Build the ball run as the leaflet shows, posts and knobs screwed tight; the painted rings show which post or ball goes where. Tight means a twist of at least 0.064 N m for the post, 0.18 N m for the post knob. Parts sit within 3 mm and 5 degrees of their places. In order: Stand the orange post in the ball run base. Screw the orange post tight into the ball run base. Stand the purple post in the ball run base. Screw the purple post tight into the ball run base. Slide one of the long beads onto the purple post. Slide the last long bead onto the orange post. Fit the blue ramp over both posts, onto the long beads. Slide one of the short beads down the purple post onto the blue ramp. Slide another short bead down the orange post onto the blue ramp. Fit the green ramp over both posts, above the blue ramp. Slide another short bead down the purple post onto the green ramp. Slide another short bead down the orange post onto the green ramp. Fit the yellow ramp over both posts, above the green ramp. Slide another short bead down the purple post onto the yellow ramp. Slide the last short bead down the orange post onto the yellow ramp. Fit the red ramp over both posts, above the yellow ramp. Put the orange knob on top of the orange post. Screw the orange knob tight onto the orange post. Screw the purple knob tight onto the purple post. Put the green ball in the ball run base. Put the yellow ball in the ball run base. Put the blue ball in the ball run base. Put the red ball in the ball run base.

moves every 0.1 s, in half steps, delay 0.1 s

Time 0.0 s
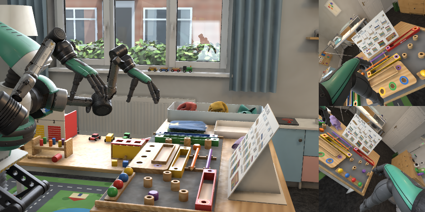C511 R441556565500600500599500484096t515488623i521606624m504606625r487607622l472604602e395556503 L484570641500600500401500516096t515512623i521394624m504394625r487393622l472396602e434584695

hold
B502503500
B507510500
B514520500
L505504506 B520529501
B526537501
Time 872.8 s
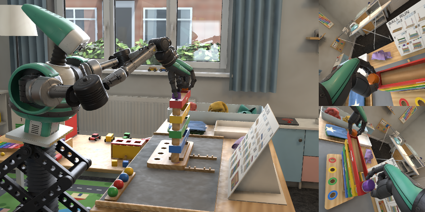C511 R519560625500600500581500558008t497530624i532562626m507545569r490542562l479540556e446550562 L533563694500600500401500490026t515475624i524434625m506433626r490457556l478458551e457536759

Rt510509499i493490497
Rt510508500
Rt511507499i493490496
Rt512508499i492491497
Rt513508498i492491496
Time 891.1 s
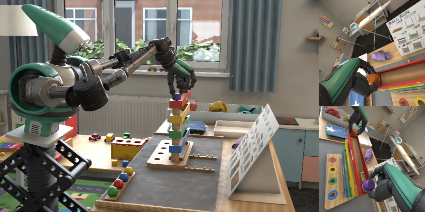C511 R519561625500600500581500558017t508524625i520567626m507545569r490542562l479540556e446550562 L533563694500600500401500490026t515475624i524434625m506433626r490457556l478458551e457536759

Rt505503499i496497499
Rt503501499i498500499
Rt501499499i500501499
Rt499499500i503501500
Rt492501500i508499500
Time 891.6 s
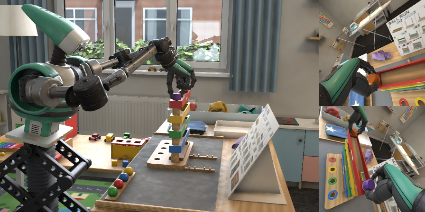C511 R519561625500600500581500558020t514522624i515569625m507545569r490542562l479540556e446550562 L533563694500600500401500490026t515475624i524434625m506433626r490457556l478458551e457536759

Rt486505500i513495500
Rt485509500i514492500
Rt491509500i509491500
Rt499509500i501491499
Rt506510500i495489498
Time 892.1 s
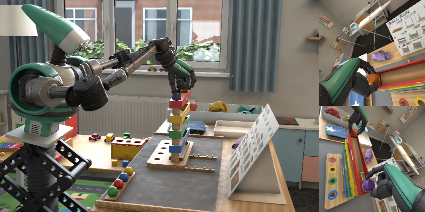C511 R519561625500600500581500558009t497529624i533563626m507545569r490542562l479540556e446550562 L533563694500600500401500490026t515475624i524434625m506433626r490457556l478458551e457536759

Rt509511499i492488497
Rt510508500i493489497
Rt510507500i493490497
Rt511507499i493490496
Rt512508498i492490496
Rt513508498i492490496
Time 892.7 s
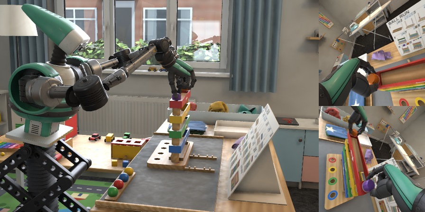C511 R519561625500600500581500558011t501528624i527564627m507545569r490542562l479540556e446550562 L533563694500600500401500490026t515475624i524434625m506433626r490457556l478458551e457536759

Rt513509498i493489496
Rt513510497i494489496
Ri495488496
Rt509512497
Rt504501499i498498499
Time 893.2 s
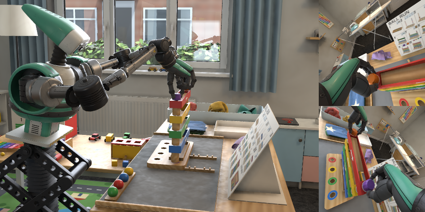C511 R520562625500600500581500558017t511524624i517567626m507545569r490542562l479540556e446550562 L533563694500600500401500490026t515475624i524434625m506433626r490457556l478458551e457536759

Rt502498500i499501500
Rt501498500i501501500
R502502504t496500500i505500500
Rt489503500i511497500
Rt485507500i515493500
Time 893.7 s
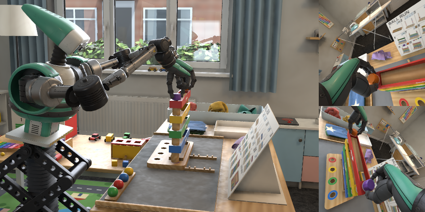C511 R519561625500600500581500558021t513521624i517570626m507545569r490542562l479540556e446550562 L533563694500600500401500490026t515475624i524434625m506433626r490457556l478458551e457536759

Rt487508500i512491499
Rt496509500i505491499
Rt504510499i497490498 Lt502471490i497516495m500515495
Rt509511499i493489497
Rt510508500
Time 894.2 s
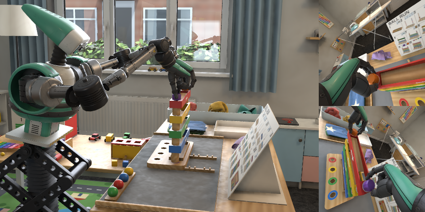C511 R519561625500600500581500558007t498531624i532561626m507545569r490542562l479540556e446550562 L533563694500600500401500490026t515475624i523434625m506433626r490457556l478458551e457536759

Rt510507500i493490497
Rt510507499i493491497
Rt511507499i492491497
Rt512508498i493491496
Rt512509498i492490496
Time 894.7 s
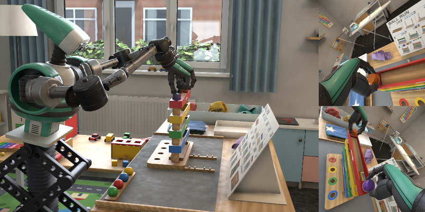C511 R519561625500600500581500558012t503527625i526564627m507545569r490542562l479540556e446550562 L533563694500600500401500490027t515475624i523434625m506433626r490457556l478458551e457536759

Rt512510497i493489496
Rt511511497i494489496
Rt509513497i496488497
Rt504503499i497498499
Rt502500499i499500499
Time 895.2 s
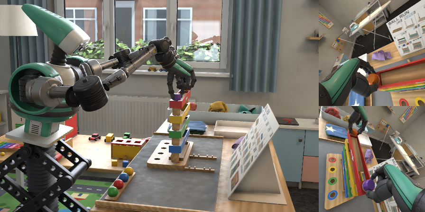C511 R519562625500600500581500558017t513523625i516567626m507545569r490542562l479540556e446550562 L533563694500600500401500490027t515475624i523434625m506433626r490457556l478458551e457536759

Rt501498499i500502499
Rt497499500i503501500
Rt491502500i509498500
Rt485506500i514494500
Rt486509500i514491500
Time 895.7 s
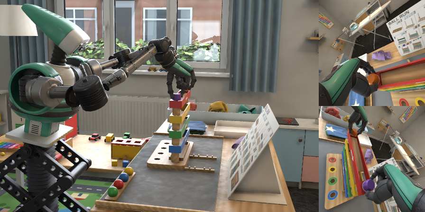C511 R519561625500600500581500558021t511522624i519570626m507545569r490542562l479540556e446550562 L533563694500600500401500490027t515475624i523434625m506433626r490457556l478458551e457536759

Rt492509500i507491500
Rt501509500i500491499
Rt507510499i494489497
Rt509511499i493488497
Rt510508499i493490497
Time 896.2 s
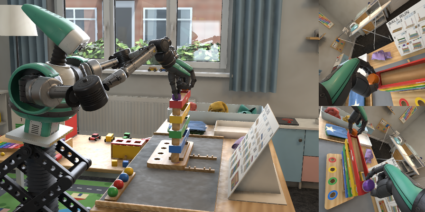C511 R519561625500600500581500558007t498531624i532561626m507545569r490542562l479540556e446550562 L533563694500600500401500490027t515475624i523434625m506433626r490457556l478458551e457536759

Ri493490497
Rt511507499i492491496
Rt512508499i492491496
Rt513508498i492491496
Rt513510498i493490497
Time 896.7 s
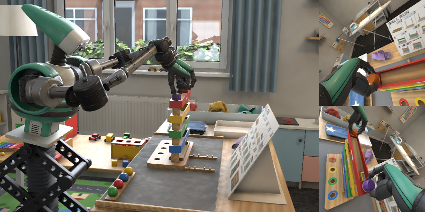C511 R519562625500600500581500558013t503526625i525565626m507545569r490542562l479540556e446550562 L533563694500600500401500490027t515475624i523434625m506433626r490457556l478458551e457536759

Rt512511497i493489496
Rt511512497
hold
Rt503501499i499499499
Rt501498499i499502499
